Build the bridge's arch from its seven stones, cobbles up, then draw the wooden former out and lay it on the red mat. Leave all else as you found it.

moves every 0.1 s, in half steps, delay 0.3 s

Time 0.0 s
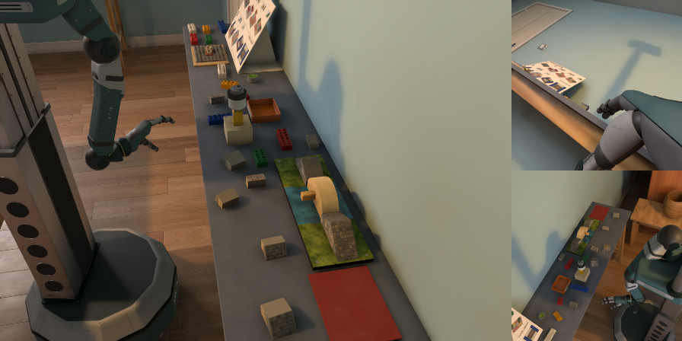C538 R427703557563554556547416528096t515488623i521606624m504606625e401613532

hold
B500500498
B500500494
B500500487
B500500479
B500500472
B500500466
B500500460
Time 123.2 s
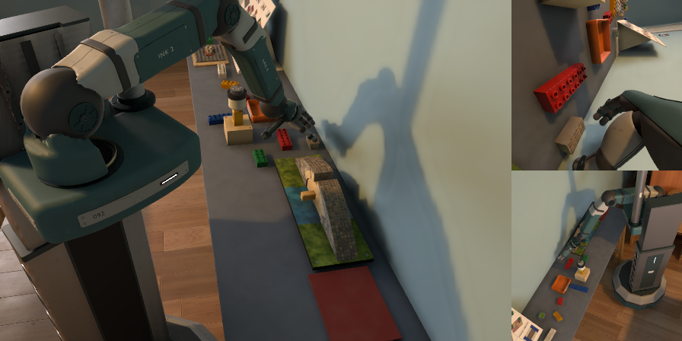C538 R550678525569572503495500600067t515506624i521588626m504588625e486565456

R498500499
hold
R500504500
R500508500
R500516500501500498500
R501520498
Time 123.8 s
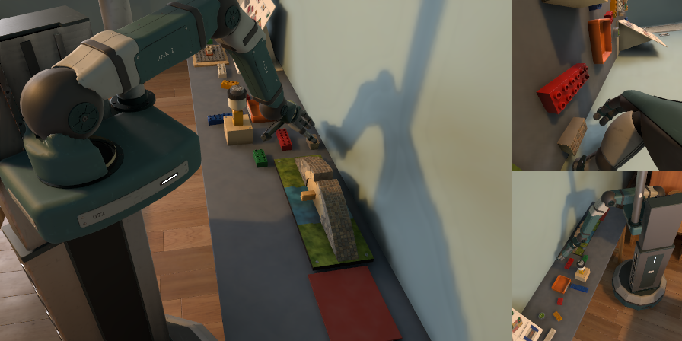C538 R550679525569572504495500600067t515506624i521588626m504588625e486566456

R500524497
R500522500
R500518500
R500514500
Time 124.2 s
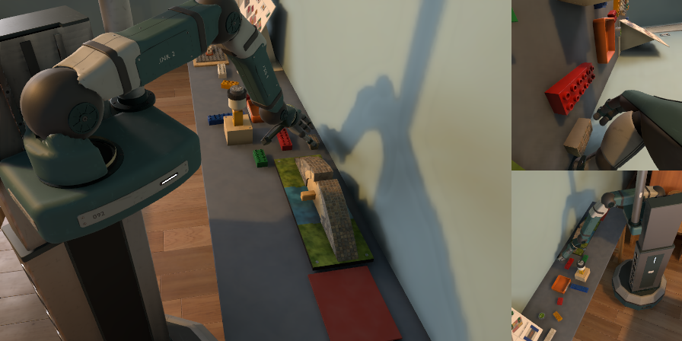C538 R550683525570571504495500600067t515506624i521588626m504588625e487569457

R500508500
R498506499
hold
hold
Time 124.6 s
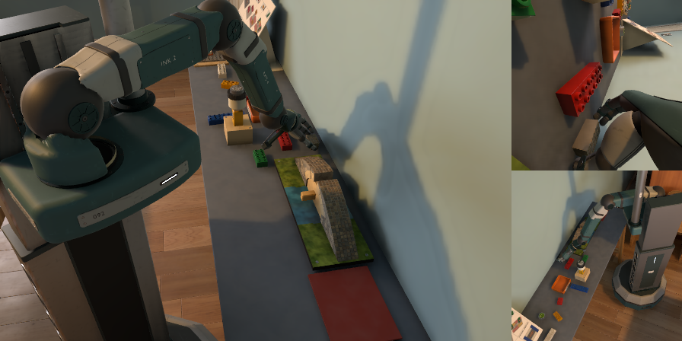C538 R550686525570571504495500600067t515506624i521588626m504588625e487572457

R500500500
hold
Rt500505500i500497500m500495500
hold
Rt500505500i500497500m500495500
Rt500505500i500497500m500495500
Ri500497500m500495500
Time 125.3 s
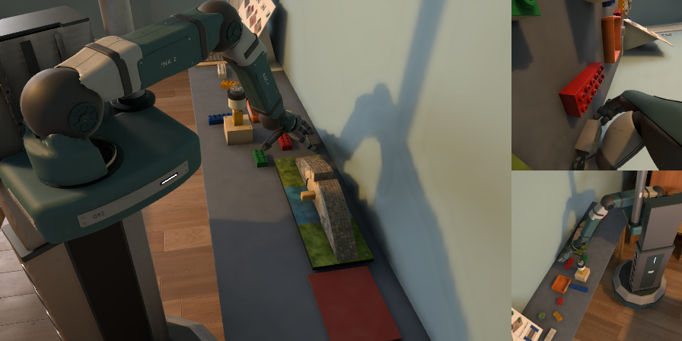C538 R550687525570571504495500600066t515506624i521587626m504587625e487573457

Rt500504500i500496500m500495500
Rt500504500i500496500m500495500
Rt500499500i500496500m500495500
Ri500495500m500500499
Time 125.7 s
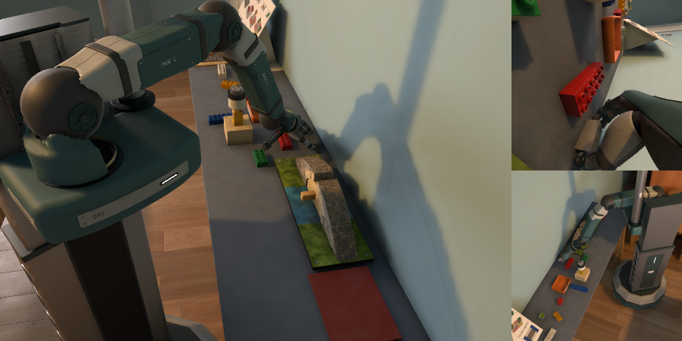C538 R550687525570571504495500600054t516513624i521583626m504580625e487573457

Ri500495500
Ri500494500m500501500
Ri500494499
Rt500504500i500497499m500499500
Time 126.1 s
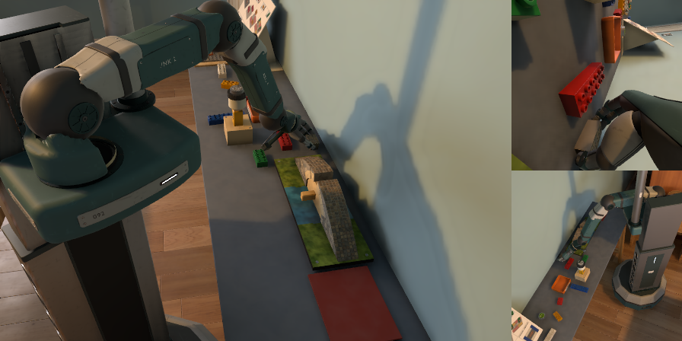C538 R550687525570571504495500600050t516512624i521578626m504577626e487573457

R500498500t500513499i500494499m500497499
R500486500t501521497i500490498m500494498
R499468502t501521497i500487498
R498444499t501521497i499485497m500493499
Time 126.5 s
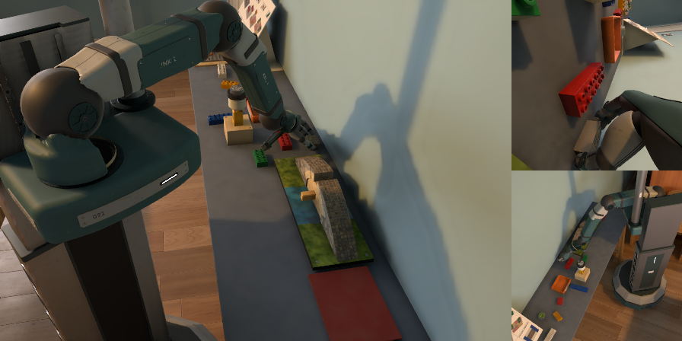C538 R550687525570571504495500600049t515511624i521573625m504578625e487573457

R498424493
R498412483
R500408474500502500500i500485497
R502410461500504500500
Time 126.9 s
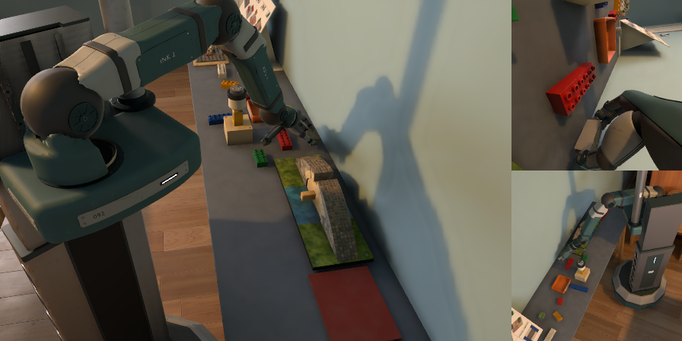C538 R550681525570571504494500600046t515515624i521574626m504576625e486568457

R503416447500506500500
R507424435500508500500
R511432427500510500500
R514442420500512500500
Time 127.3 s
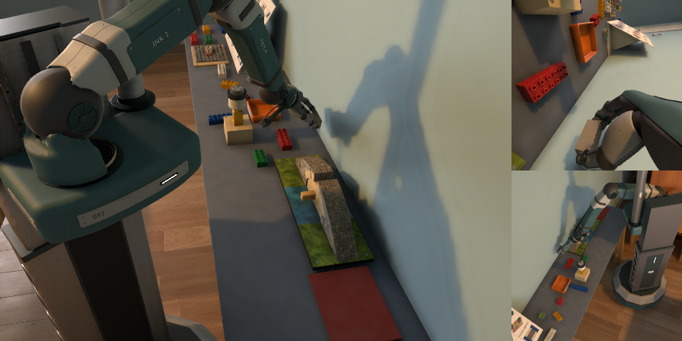C538 R550663521570571503496500600045t515515625i521574626m504576625e484550452

R516450414499512502500
R517458409499514502500
R517464407500514500500
R518470405500516500500
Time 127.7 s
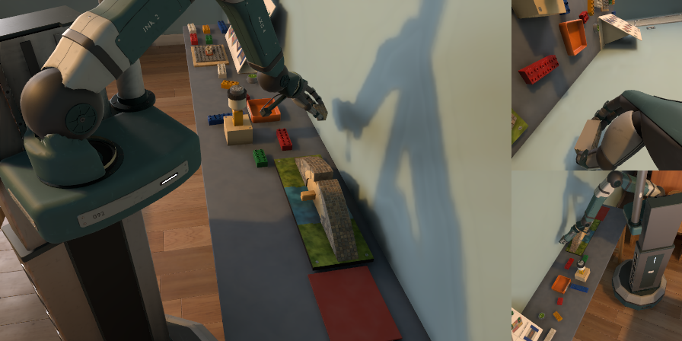C538 R551649507570571499502499600045t515515625i521574626m504576625e483535443

R518474402500516500500
R517478399500516500500
R513482399498516499500
R511484397497516500500
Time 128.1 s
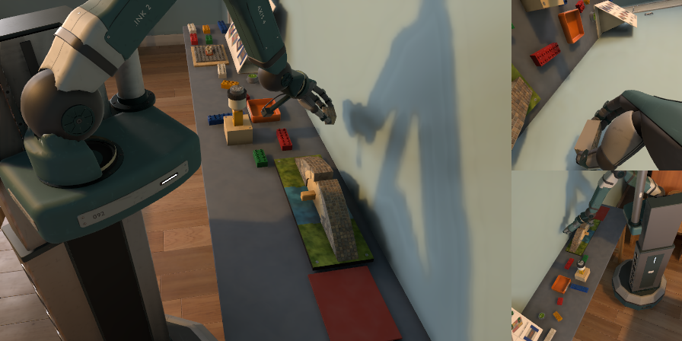C538 R554641488570571492512499599045t515515625i521574626m504576625e482525434

R510486399499518502500
R508488398500518500500
R506492398500518500500t502521496
R503494398500518500500
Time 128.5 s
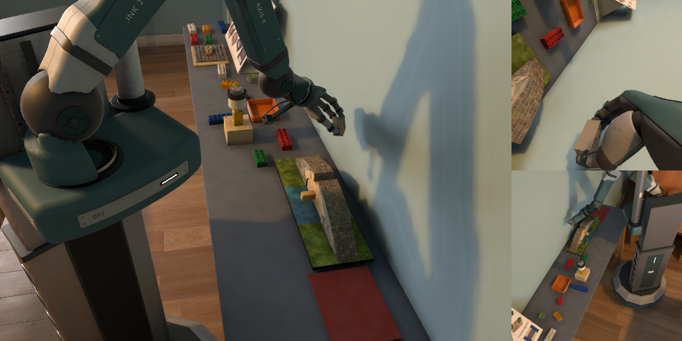C538 R556637468568571484523500597045t515515625i521574626m504576625e482519425

R501494397500520500500
R498494398498520499500
R497496399498520499500
R495498412497518500500
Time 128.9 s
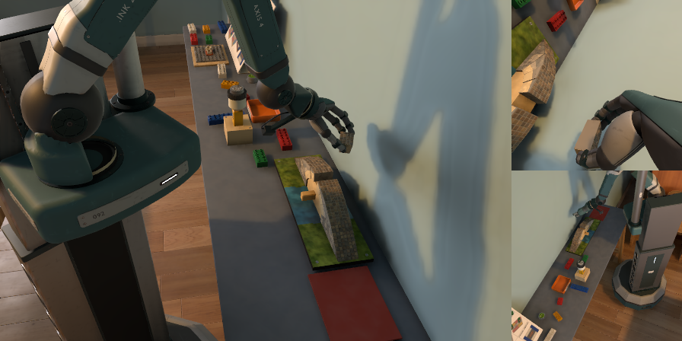C538 R557635448566571476535499594045t515515624i521574626m504576625e481515416

R495500428499514502500
R496500449500510500500
R497500465500508500500
R500500480
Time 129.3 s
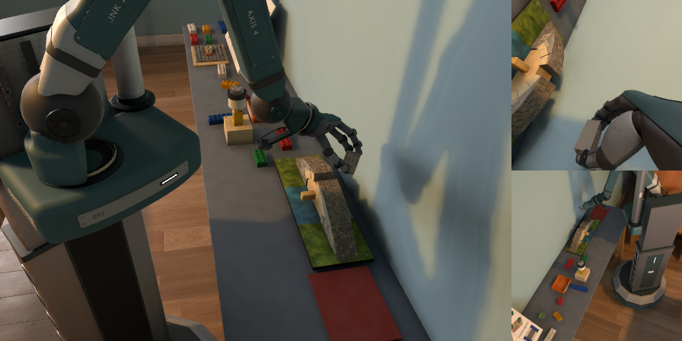C538 R556634429562571467547499588045t516515624i521574626m504576625e481513408

hold
R500500497498500499500
hold
hold
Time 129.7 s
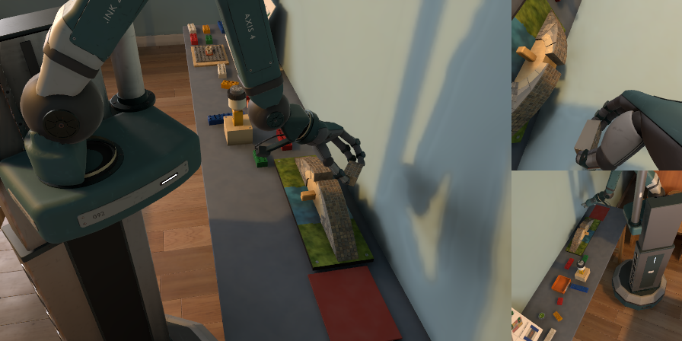C538 R555634421560571464552499585045t516515624i521574626m504576625e481512405

hold
hold
B498500498
R500498500 B493500491
B484500480
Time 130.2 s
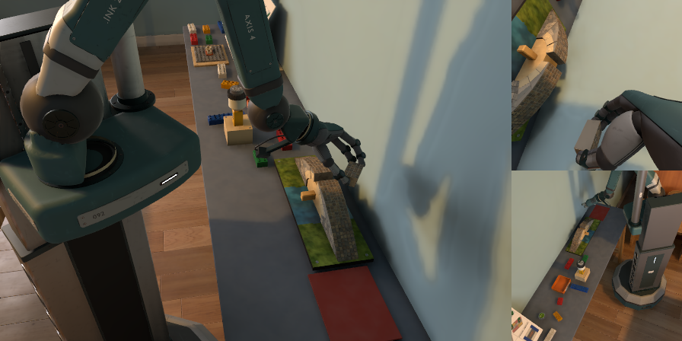C538 R555634421560571464552500585045t516515624i521574626m504576625e481512405

B475501468
R497498500 B467501457
B460502448
B453503440
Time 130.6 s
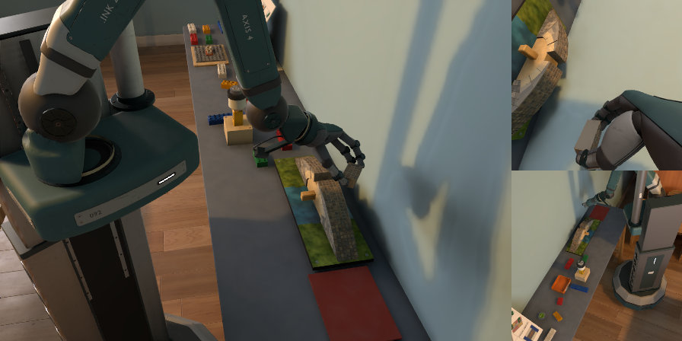C538 R554634419559571462554500584045t516515624i521574626m504576625e479512406

R498500499 B447503433
B442504428
B438504422
B435505418
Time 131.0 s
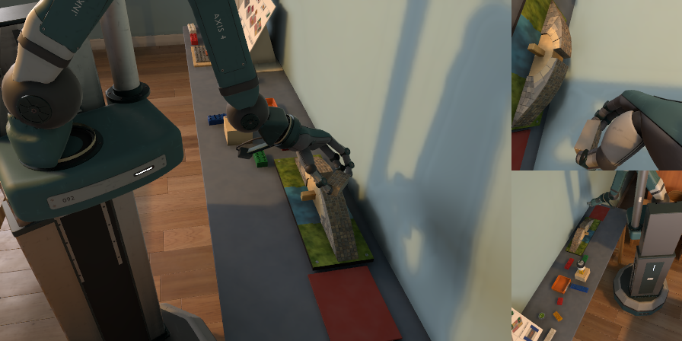C538 R545634412553571454566500575045t516515624i521574626m504576625e469512410

B434505417
B434505416
R500500498 B435505418
B437505420
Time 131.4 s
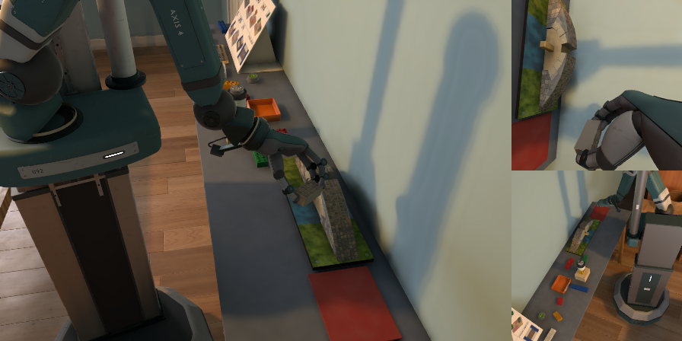C538 R529634405542571443581500559045t516515624i521574626m504576625e454512419

B440505424
B444504430
B449503438
R502500500 B456503446
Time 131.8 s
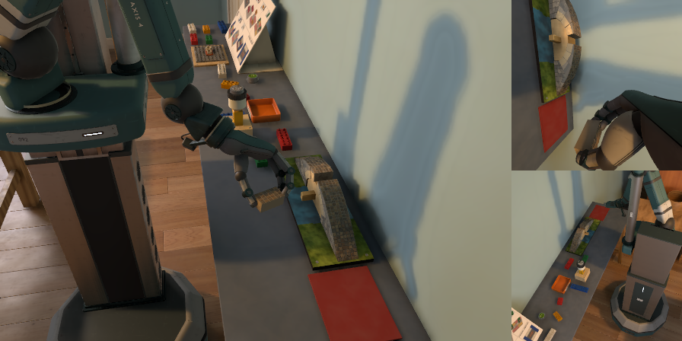C538 R510634401527571435592500538045t516515624i521574626m504576625e441512432

B463502453
B471502464
B479501475
R500500500 B488501485
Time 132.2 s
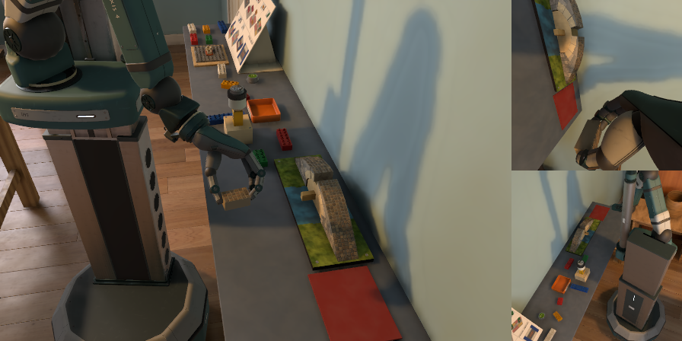C538 R495634402514571431598500520045t516515624i521574626m504576625e433512445

R502500500 B494501495
B492501500
R500500500 B484501504
B473500508
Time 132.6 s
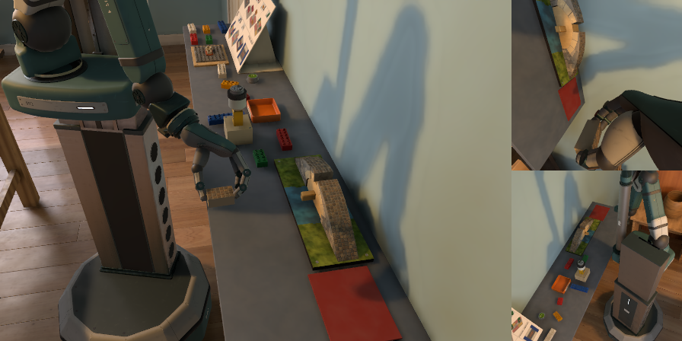C538 R489634403509571430599500513045t516515624i521574626m504576625e431512452

B463500515
B454500519
B446499521
B440499524
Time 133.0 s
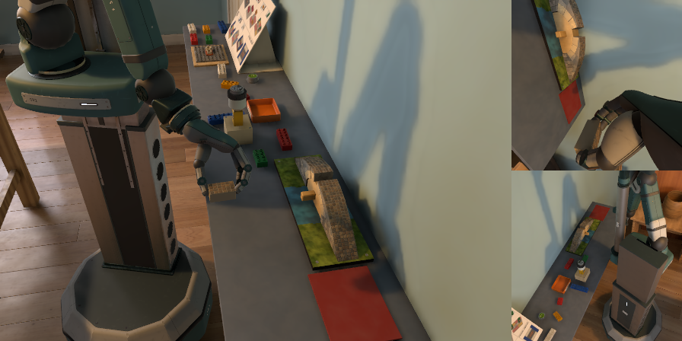C538 R490635409509571430599500513045t516515624i521574626m504576625e432512458

R501498504500500500500 B434498525
B430498525
B428498525
B427498524
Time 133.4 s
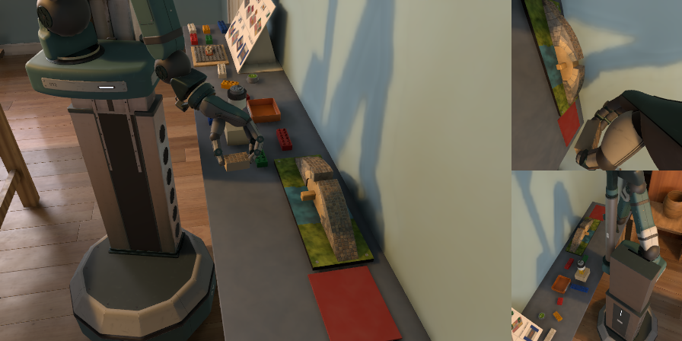C538 R497635435513571431598500518045t516515624i521574626m504576625e436512481

B428498525
B431498524
B435498522
B440498519
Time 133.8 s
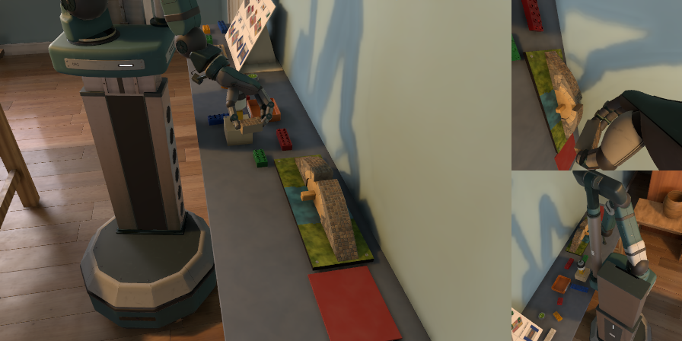C538 R505634472517571432597500524045t516515624i521574626m504576625e441512513

B447498516
R498500498 B455499513
B464499510
B474499507
